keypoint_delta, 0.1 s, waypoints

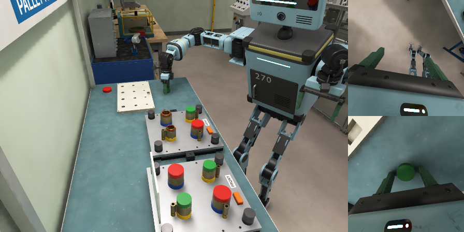R -51 691 1371, 0 100 0, 20 0 98, 67. L 519 462 728, 0 100 0, -68 0 73, 110. Base. Camera 1589, 0 55 84, 100 0 0

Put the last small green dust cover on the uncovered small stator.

R501503500498500496499500505 L500500500 B500500500
